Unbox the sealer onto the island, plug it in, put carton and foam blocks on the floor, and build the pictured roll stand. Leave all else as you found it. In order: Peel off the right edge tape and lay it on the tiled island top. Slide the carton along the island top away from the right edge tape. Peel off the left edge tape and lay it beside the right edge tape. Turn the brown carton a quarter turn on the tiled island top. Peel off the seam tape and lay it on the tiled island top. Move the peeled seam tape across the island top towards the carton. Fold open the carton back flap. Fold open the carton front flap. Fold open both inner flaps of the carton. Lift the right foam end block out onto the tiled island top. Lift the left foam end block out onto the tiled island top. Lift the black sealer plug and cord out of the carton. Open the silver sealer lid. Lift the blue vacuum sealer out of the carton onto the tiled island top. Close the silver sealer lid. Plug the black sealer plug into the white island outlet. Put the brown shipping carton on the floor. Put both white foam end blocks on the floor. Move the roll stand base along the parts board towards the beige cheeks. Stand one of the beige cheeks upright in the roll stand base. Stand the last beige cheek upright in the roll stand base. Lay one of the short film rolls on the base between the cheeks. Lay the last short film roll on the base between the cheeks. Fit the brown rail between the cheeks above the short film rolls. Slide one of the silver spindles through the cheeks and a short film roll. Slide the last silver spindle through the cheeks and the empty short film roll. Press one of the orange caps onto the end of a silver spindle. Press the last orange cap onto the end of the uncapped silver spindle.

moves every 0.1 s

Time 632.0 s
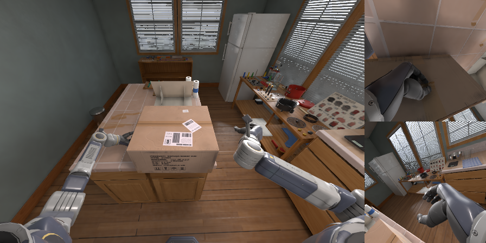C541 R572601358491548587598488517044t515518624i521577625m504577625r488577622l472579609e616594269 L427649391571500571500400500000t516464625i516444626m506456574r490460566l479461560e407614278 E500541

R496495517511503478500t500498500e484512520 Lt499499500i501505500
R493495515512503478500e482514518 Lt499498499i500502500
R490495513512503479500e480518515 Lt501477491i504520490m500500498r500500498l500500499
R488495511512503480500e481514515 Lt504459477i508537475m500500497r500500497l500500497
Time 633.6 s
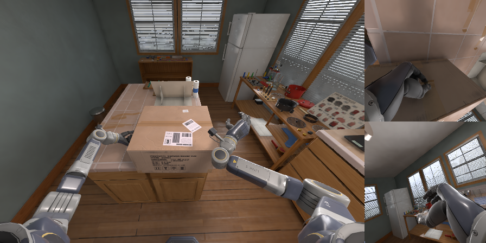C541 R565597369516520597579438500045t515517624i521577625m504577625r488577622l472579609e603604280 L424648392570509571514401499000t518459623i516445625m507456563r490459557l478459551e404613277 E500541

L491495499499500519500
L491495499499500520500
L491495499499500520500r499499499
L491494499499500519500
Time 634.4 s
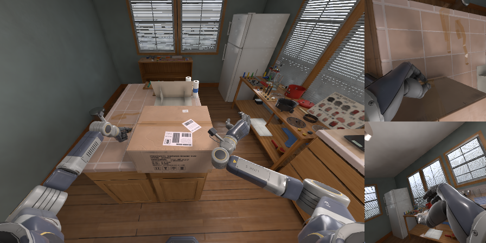C541 R565597369516520597579438500045t515517624i521577625m504577625r488577622l472579609e602604280 L415641392554546571566425499000t519457623i516444625m507455563r490457556l478458551e396605278 E500541

L492492499499499519500
L492491499499499520500
L493491499499499520500
L494490499499499519500
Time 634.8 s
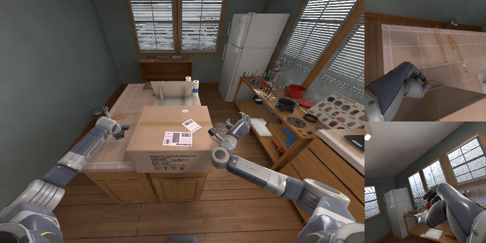C541 R565597369516520597579439500045t515517624i521577625m504577625r488577622l472579609e602604280 L412637392539559571584445499000t519457623i516444625m507455563r490457556l478458551e394601280 E500541

L494490499499499519500e498487510
L495489499499499520500
L495489499499499520500
L496489499500499519500
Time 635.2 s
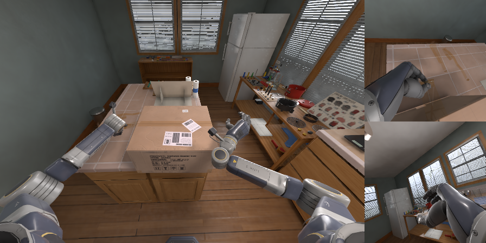C541 R565597369516520597579439500045t515517624i521577625m504577625r488577622l472579609e602604280 L410632392524566571594467499000t519457623i516444625m507455563r490457556l478458551e394596283 E500541

L496489498500499519500
L497489498500498520500e503489512
L498489499501498520500e504488513
L498488499501499519500
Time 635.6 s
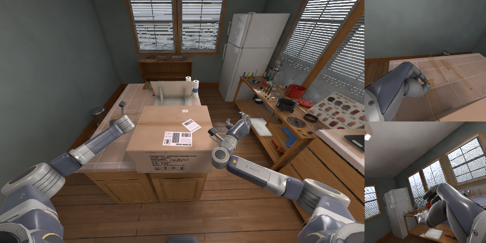C541 R565597369516520597579439500045t515517624i521577625m504577625r488577622l472579609e602604280 L410626392503569572600497498000t519456623i516443625m507455563r490457556l478458551e394592287 E500541

L499488498501499519500
L499489498501498519500
L500489499501499519500
L501489498502499520500e508491513
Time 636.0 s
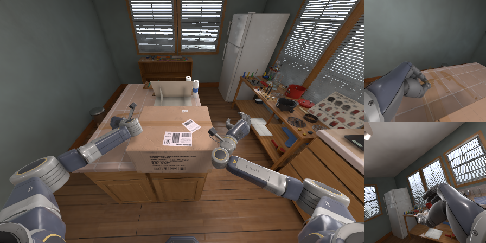C541 R565597369516520597579439500045t515517624i521577625m504577625r488577622l472579609e602604280 L411621391485567573597524498000t519456623i516443625m507455563r490457556l478458551e397590292 E500541

L501489498503499520500
L502489499502499519500
L503488498502499519500
L503488498503500519500
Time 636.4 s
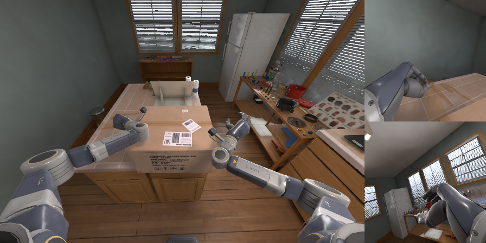C541 R565597368516521597579439500045t515517624i521577625m504577625r488577622l472579609e602604280 L414616391468558575587550498000t519456623i516443625m507455563r490457556l478458551e400587296 E500541

L506485498505501517500e508493510
L511479498507502513500e507491509
L513473497507503509500e505492507
L512468497507503506500e502488506
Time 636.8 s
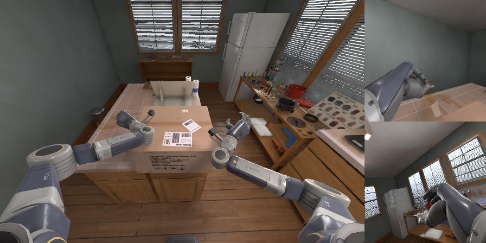C541 R565597368516521597579439500045t515517624i521577625m504577625r488577622l472579609e602604279 L420609391464548580578563498000t517457623i516445624m507455563r490457556l478458551e403584299 E500541

L510464497507503504500
L511463496507503504500
L512463496507504504500
L512462497507504503500e501484505
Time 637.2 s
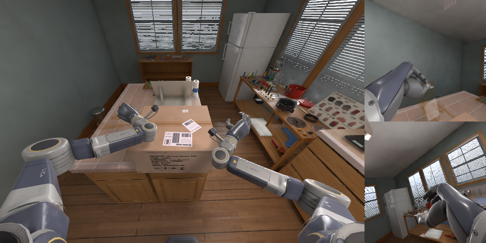C541 R565597368516521597579439500045t515517624i521577625m504577625r488577622l472579609e602604279 L428594391468538587575567498000t518455622i516446624m507455563r490457556l478458551e403579301 E500541

L512464497506503503500e501483505
L512464497506503504500e502484505
L512463497507504503500t506457466i512546463r500499500e503485505
L512463497507503503500
